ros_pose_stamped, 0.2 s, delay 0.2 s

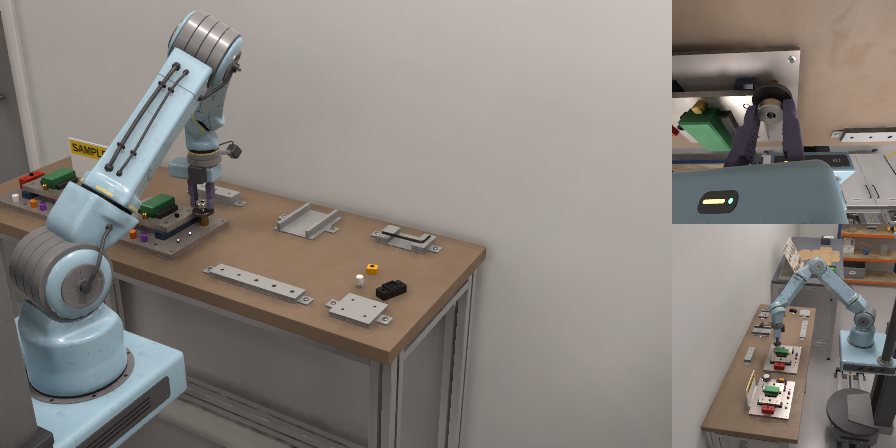R 559 136 68, 0 0 -100, 16 -99 0, 27. Base. Camera -611 -850 743, 78 45 -43, 50 -87 0
pose: {position: {x: 0.5588, y: 0.1363, z: 0.0680}, orientation: {x: -0.997, y: -0.081, z: -0.002, w: 0.002}}
gripper: {position: 0.0265}
base: {forward: 0.0000, left: 0.0000, turn_left: 0.000}

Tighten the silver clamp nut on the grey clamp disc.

pose: {position: {x: 0.5498, y: 0.1381, z: 0.0679}, orientation: {x: -0.962, y: 0.274, z: -0.002, w: 0.001}}
gripper: {position: 0.0002}
